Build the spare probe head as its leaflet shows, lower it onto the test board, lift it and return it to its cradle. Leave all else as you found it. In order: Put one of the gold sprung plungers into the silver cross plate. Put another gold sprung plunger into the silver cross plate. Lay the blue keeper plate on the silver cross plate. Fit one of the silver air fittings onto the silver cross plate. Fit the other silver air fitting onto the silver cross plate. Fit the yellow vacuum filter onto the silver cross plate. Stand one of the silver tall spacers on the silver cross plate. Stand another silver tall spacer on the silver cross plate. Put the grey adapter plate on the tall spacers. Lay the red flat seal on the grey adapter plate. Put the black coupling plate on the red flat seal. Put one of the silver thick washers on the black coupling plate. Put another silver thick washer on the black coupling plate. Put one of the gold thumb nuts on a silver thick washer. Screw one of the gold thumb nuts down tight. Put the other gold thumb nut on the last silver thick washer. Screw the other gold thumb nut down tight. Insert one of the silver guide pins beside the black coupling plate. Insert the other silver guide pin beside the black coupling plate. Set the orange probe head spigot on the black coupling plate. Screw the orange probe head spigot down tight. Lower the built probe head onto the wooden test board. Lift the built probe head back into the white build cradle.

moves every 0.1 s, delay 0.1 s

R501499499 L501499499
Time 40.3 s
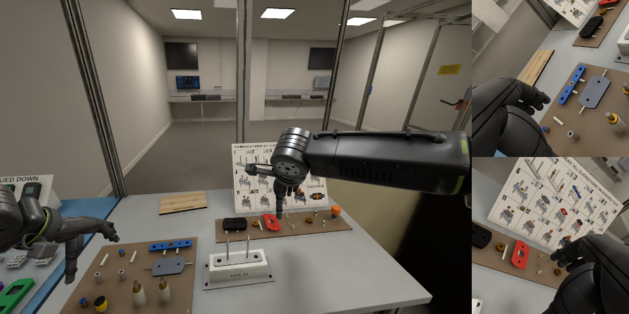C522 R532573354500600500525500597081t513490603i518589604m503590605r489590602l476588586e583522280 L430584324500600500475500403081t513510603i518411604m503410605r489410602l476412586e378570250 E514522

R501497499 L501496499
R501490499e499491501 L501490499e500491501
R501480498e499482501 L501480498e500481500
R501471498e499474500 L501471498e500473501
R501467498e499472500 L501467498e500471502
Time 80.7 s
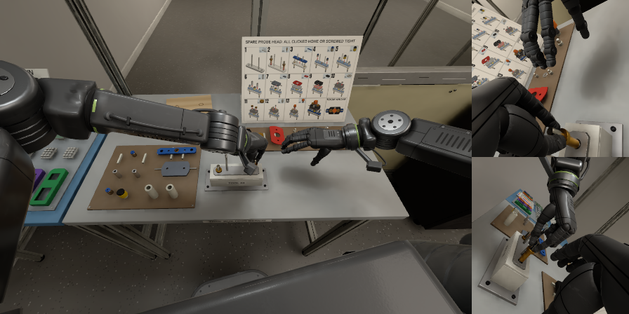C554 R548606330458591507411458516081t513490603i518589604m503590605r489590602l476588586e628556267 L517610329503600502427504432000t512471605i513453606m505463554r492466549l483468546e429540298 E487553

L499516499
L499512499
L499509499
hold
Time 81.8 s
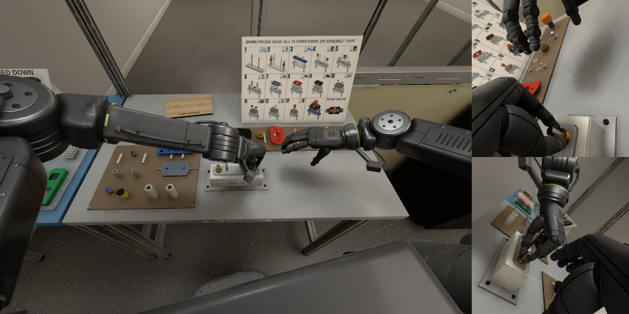C554 R548606330458591507411458516081t513490603i518589604m503590605r489590602l476588586e628556267 L517617329503600502427504432002t512472605i513451606m505463554r492466549l483468545e429546299 E487553

Lt500503500i500498500
Lt500505500i499493499m500500501r500500501l500500501
Lt500503500i499494499m500501504r500500503
Li499496500l500499503
Lt501499500i500499500m500502504r499500503
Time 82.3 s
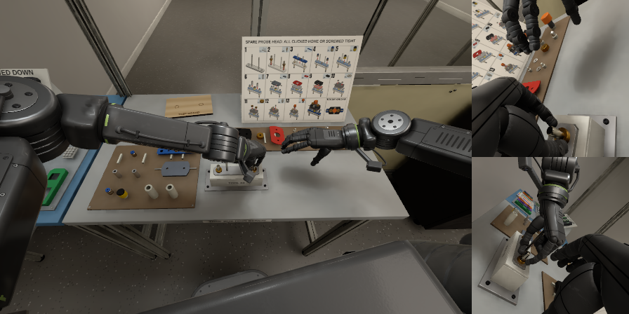C554 R548606330458591507411458516081t513490603i518589604m503590605r489590602l476588586e628556267 L517617329503600502427504432009t512476604i513446605m505463556r492466551l483468546e429546299 E487553

Li500501500m500501503r499500503l500500502
Lm500501503l500500502
Lm500500502
Lr500500501
Lm500499501r500500501
hold
Lm500499501
L499498498t500506500i500495500m500499501
L499495498t500510500i500491500
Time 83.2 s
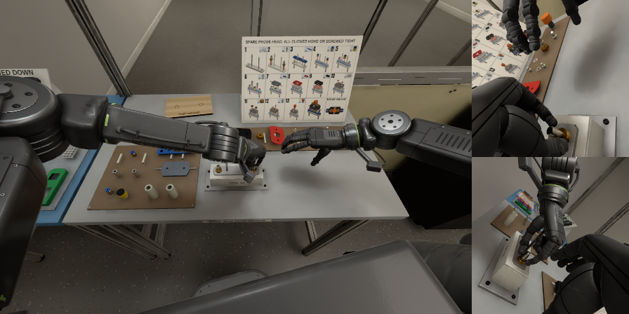C554 R548606330458591507411458516081t513490603i518589604m503590605r489590602l476588586e628556267 L517617329503600502427504432007t513475604i513446605m506464561r491466555l482468550e429546299 E487553

L499490498m500499501
L500485499
L499477498500499500500i500498500
L497470495500496500500e497478496
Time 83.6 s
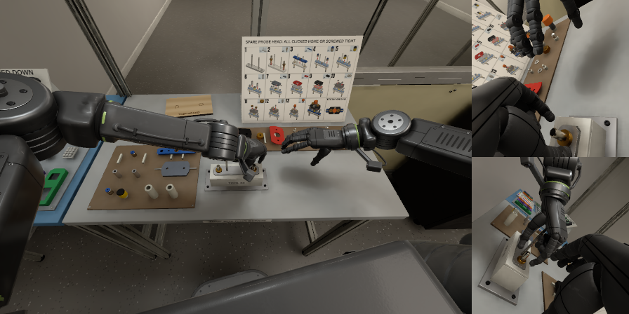C554 R548606330458591507411458516081t513490603i518589604m503590605r489590602l476588586e628556267 L517615328503600502427504432021t513484605i513437605m506463562r491466555l482468550e429544299 E487553

L493460491500493500500e493471493
L488452489500489500500e490466490
L480447489500487501500e485464486
L470445491499485501500e476462480
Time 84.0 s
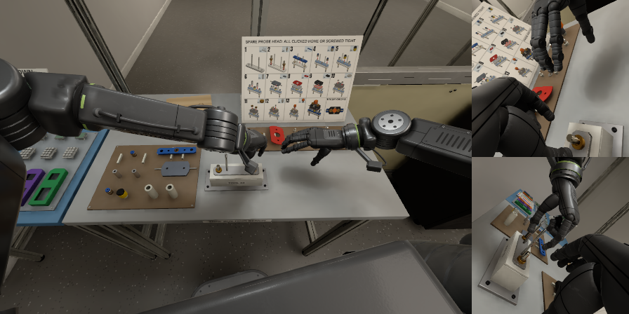C554 R548606329458591507411458516081t513490603i518589604m503590605r489590602l476588586e628556267 L516603327503600502432504427022t513485604i513437605m506463562r491466555l482468550e427536297 E487553

L459451494499485501500e469467476
L448461500499485500500e461476472
L440477506499485500500e457488471
L435494513499484501500e457499473
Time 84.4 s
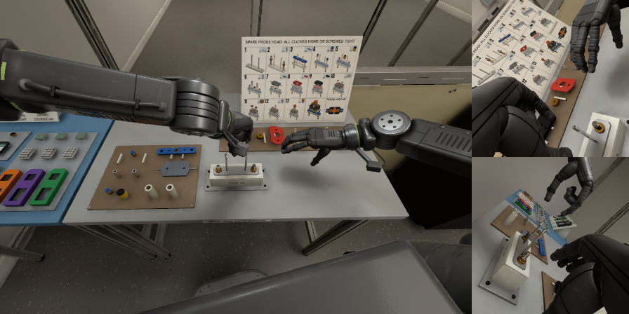C554 R548606330458591507411458516081t513490603i518589604m503590605r489590602l476588586e628556267 L504588325502600503445503417022t513485604i513437605m506463562r491466555l482468550e418525290 E487553

L434509517499484501500e461508476
L436519521499484501500
L440528523499484501500
L443534525499484501500
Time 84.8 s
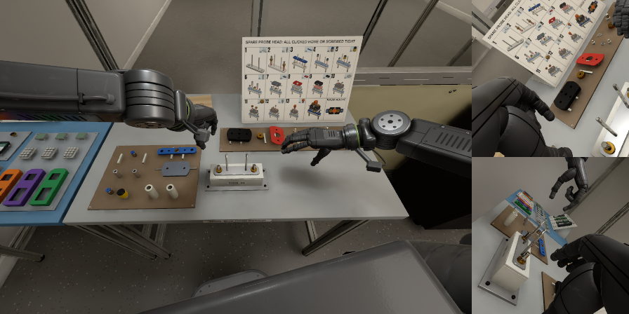C554 R548606330458591507411458516081t513490603i518589604m503590605r489590602l476588586e628556267 L484588330502600502460503408022t513485604i513437605m506463562r491466555l482468550e405527282 E487553

L447539526500484501500
L451542527500485501500
L456544528500485501500e494525501
L462546529500485501500e500525506
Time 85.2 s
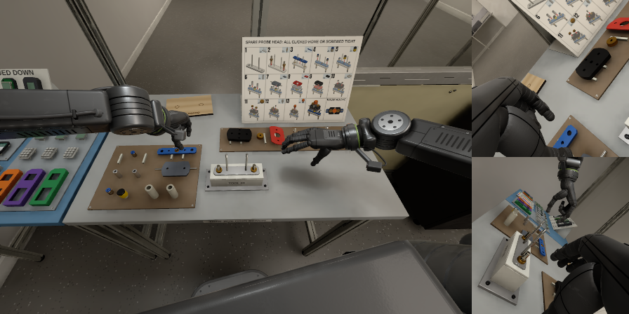C554 R548606330458591507411458516081t513490603i518589604m503590605r489590602l476588586e628556267 L467599339501600501476501403022t513485604i513437605m506463562r491466555l482468550e398535278 E487553

L469545528500484501500e506525511
L477542526500484501500e510524514
L486536524500486500500
L493530520500488500500
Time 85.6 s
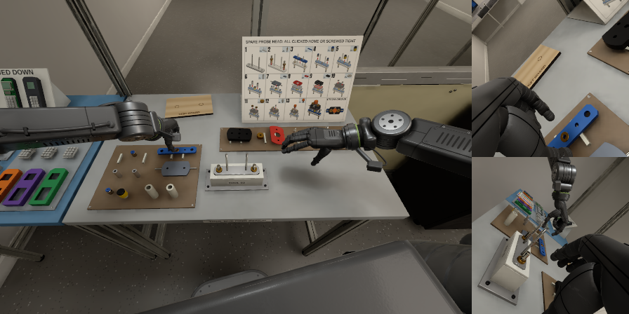C554 R548606330458591507411458516081t513490603i518589604m503590605r489590602l476588586e628556267 L456614348500600500493500400022t513485604i513437605m506463562r491466555l482468550e398542281 E487553

L498524515500491500500
L500517508
L501510503
L500505500
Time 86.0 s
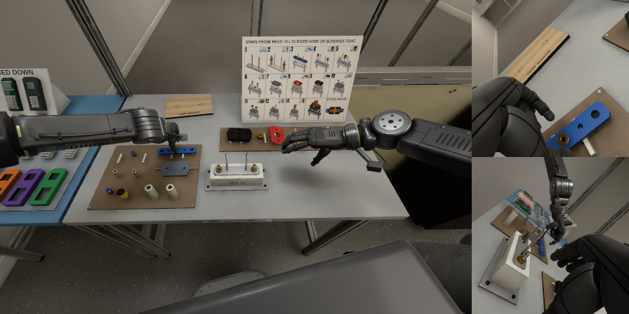C554 R548606330458591507411458516081t513490603i518589604m503590605r489590602l476588586e628556267 L454622354500600499505499400022t513485604i513437605m506463562r491466555l482468550e402548285 E487553

hold
hold
hold
L502504500501500500500
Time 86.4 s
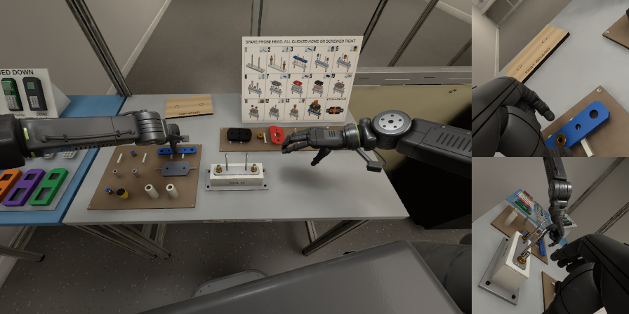C554 R548606330458591507411458516081t513490603i518589604m503590605r489590602l476588586e628556267 L454624355500600500505500400022t513485604i513437605m506463562r491466555l482468550e403549285 E487553

L503508501
L503513501
L501515501
L500514500
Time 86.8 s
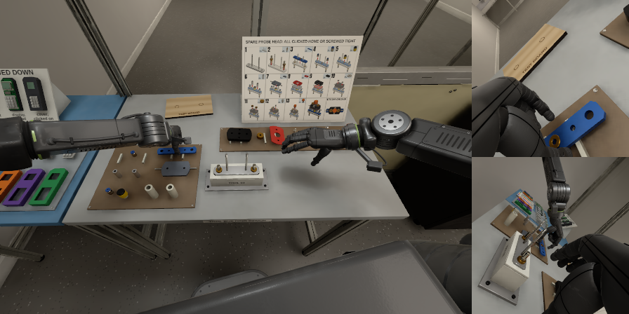C554 R548606330458591507411458516081t513490603i518589604m503590605r489590602l476588586e628556267 L455627355500600500505500400022t513485604i513437605m506463562r491466555l482468550e404551286 E487553

L500511499
hold
hold
L499501499
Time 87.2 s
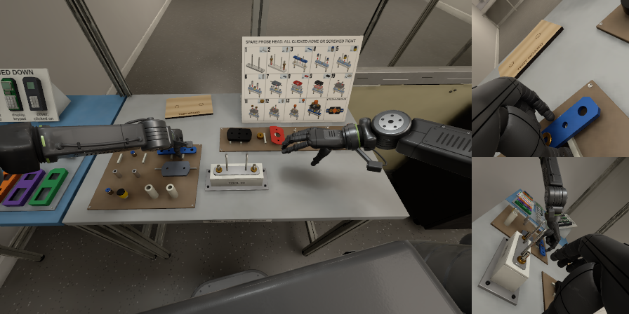C554 R548606330458591507411458516081t513490603i518589604m503590605r489590602l476588586e628556267 L455630355500600500505500400022t513485604i513437605m506463562r491466555l482468550e404554286 E487553

L499500499
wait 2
Lt500494500i500505500
hold
Li500505500
Lt500495500i500505500
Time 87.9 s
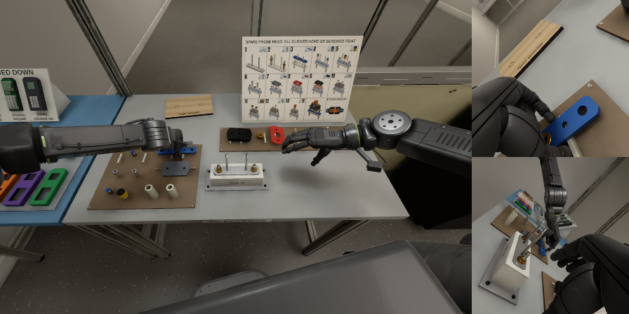C554 R548606330458591507411458516081t513490603i518589604m503590605r489590602l476588586e628556267 L455630355500600500505500400017t512481605i513440605m506463562r491466555l482468550e404554286 E487553

Lt500496500i500505500
Lt500496500i500505500
Lt501488496i502513496m500500499
Lt503475490i504525489m500500497r500500498l500500498
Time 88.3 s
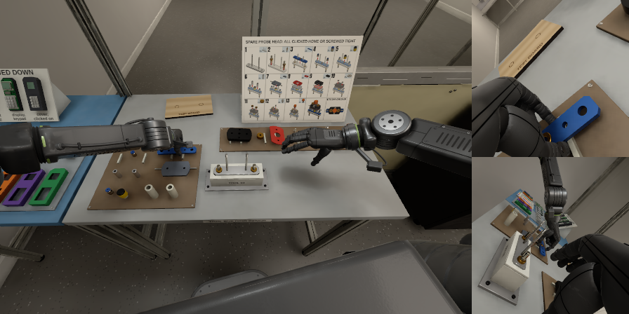C554 R548606330458591507411458516081t513490603i518589604m503590605r489590602l476588586e628556267 L455630355500600500505500400013t512479605i513443606m506463562r491466555l482468550e404554286 E487553

Lt505465483i507534482
Li504532483m500500497r500500498l501500498
Lm500500497r500500498l501499498
Lr500500498
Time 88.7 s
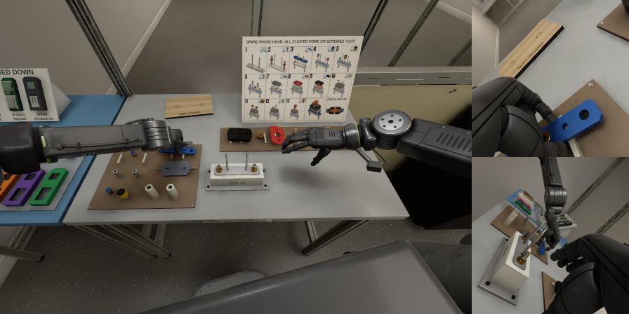C554 R548606330458591507411458516081t513490603i518589604m503590605r489590602l476588586e629556267 L455630355500600501505500400010t510477604i514445605m506463559r492466553l482468548e405554286 E487553

Lm500500497r500500498l500500498
hold
Lt507466483m500500498r500500498l500500498
Lm500500498r500500498
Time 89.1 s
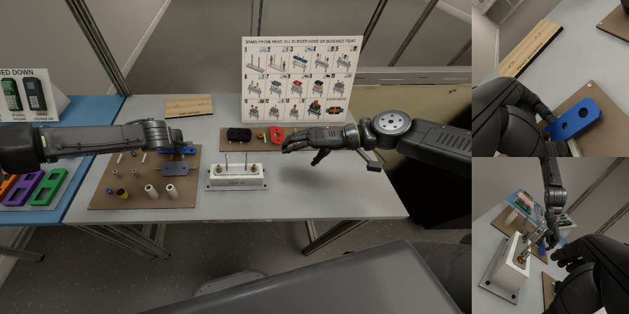C554 R548606330458591507411458516081t513490603i518589604m503590605r489590602l476588586e628556267 L455630355500600500505500400010t511477604i513445605m506463556r492466551l482467546e404554286 E487553

Lm500500498l501501500
hold
hold
hold
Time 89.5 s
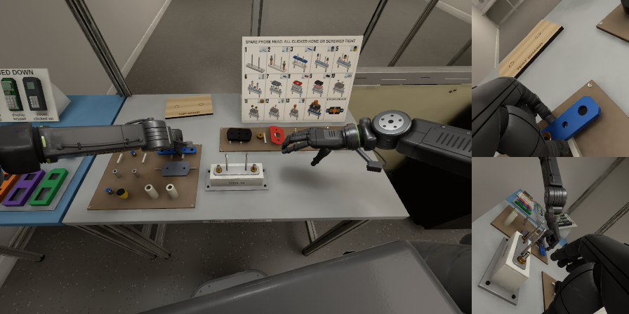C554 R548606330458591507411458516081t513490603i518589604m503590605r489590602l476588586e628556267 L455630355500600500505500400010t513477604i513445605m506463554r492466549l483468545e404554286 E487553

hold
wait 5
L500495499
L500489498
L501479497500500501500e499486499
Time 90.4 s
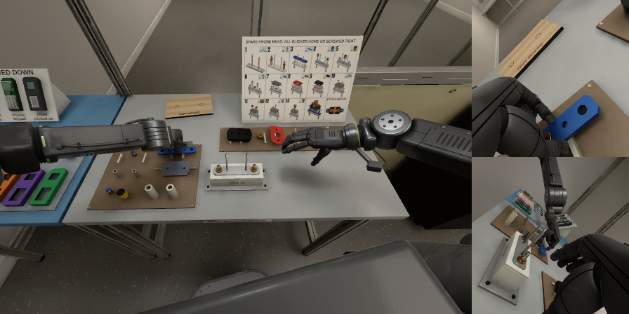C554 R548606330458591507411458516081t513490603i518589604m503590605r489590602l476588586e628556267 L455630355500600500505500400010t513477604i513445605m506463553r492466549l483468545e404554286 E487553

L504471496e499481499
L511463493500501501500e501477500
L519458489500501501500e505474502
L530454483500501502500
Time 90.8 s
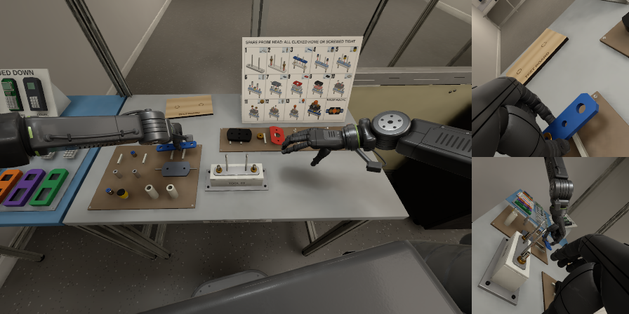C554 R548606329458591507411458516081t513490603i518589604m503590605r489590602l476588586e628556267 L457621354499600501505501400010t514477604i513445605m506463553r492466549l483468545e404549286 E487553

L539452478500501502500
L548454474500501502500
L553457471499501502500e528473513
L557462469499501502500e536466514
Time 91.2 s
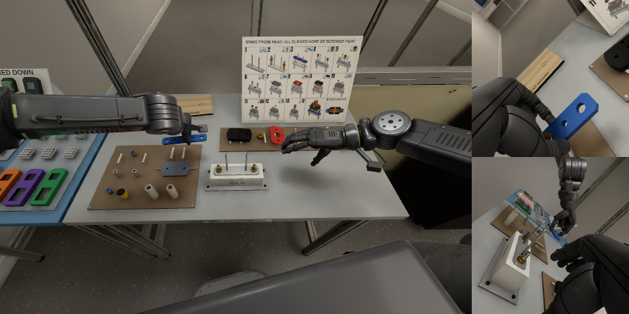C554 R548606330458591507411458516081t513490603i518589604m503590605r489590602l476588586e628556267 L470606348497600501504501400010t514477604i513445605m506463553r492466549l483468545e407540288 E487553

L558466468499501502500e546460514
L560471468500501502500e554454511
L559476468500501502500e556461509
L556482469500501502500e555469507
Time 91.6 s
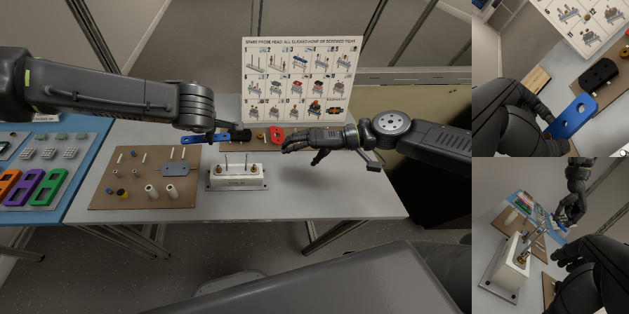C554 R548606330458591507411458516081t513490603i518589604m503590605r489590602l476588586e628556267 L489595338495600501503501400010t514477604i513445605m506463553r492466549l483468545e420528292 E487553

L550489472499501502500e552474503
L540498478e545483503
L529507483499501501500
L517511489
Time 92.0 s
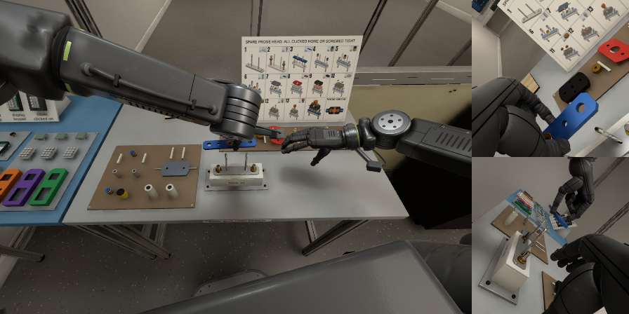C554 R548606330458591507411458516081t513490603i518589604m503590605r489590602l476588586e628556267 L504592330493600500502501400010t514477604i513445605m506463553r492466549l483468545e437518294 E487553

L508512494
L502508497
hold
hold
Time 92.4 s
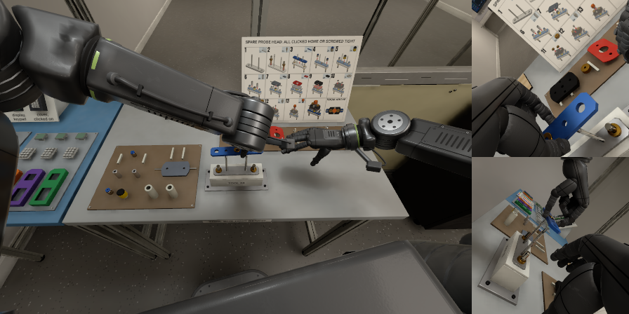C554 R548606330458591507411458516081t513490603i518589604m503590605r489590602l476588586e628556267 L508596328492600500502500400010t514477604i513445605m506463553r492466549l483468545e443519295 E487553

hold
L499502500500501500500
L499505500500503500500
L498507501500504501500
L498507500500504501500
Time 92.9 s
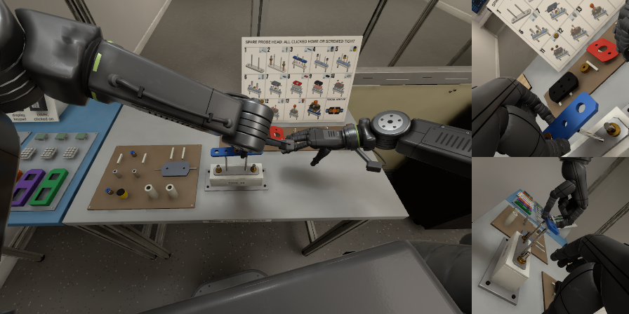C554 R548606330458591507411458516081t513490603i518589604m503590605r489590602l476588586e628556267 L508597328492600500501500400010t514477604i513445605m506463553r492466549l483468545e443520295 E487553

L498506500
L499504499
L499504499
L499503499
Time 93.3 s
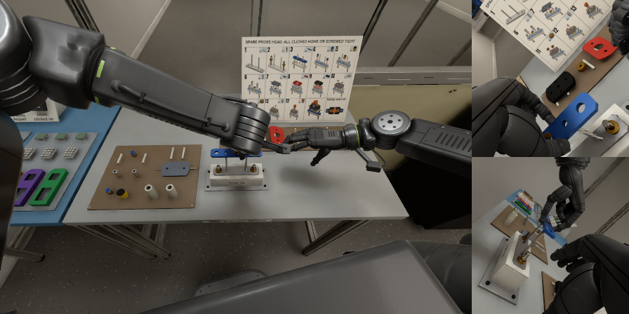C554 R548606330458591507411458516081t513490603i518589604m503590605r489590602l476588586e628556267 L507599329491600500497500400010t514477604i513445605m506463553r492466549l483468545e442521296 E487553

L499504499
L499503499
hold
hold
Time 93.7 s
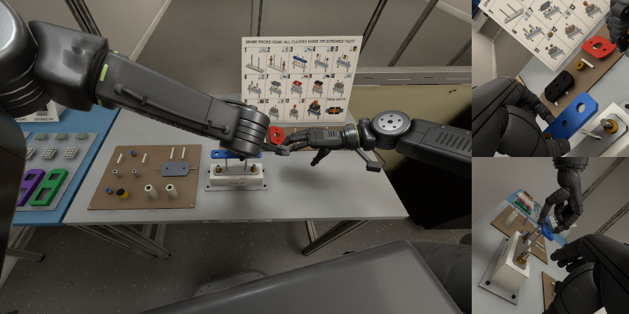C554 R548606330458591507411458516081t513490603i518589604m503590605r489590602l476588586e628556267 L507601329491600500497500400010t515477604i513445605m506463553r492466549l483468545e443522296 E487553

hold
L499502498
L499506498
L499510498
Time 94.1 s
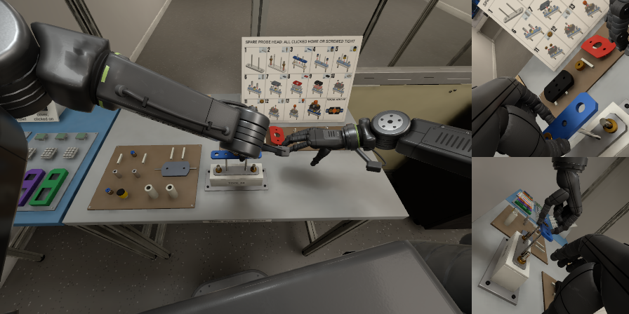C554 R548606330458591507411458516081t513490603i518589604m503590605r489590602l476588586e628556267 L507601329491600500497500400010t515477604i513445605m506463553r492466549l483468545e443522296 E487553

L500513499e501513505
L500515499e500516506
L500518499e499522507
L499519499e499523507
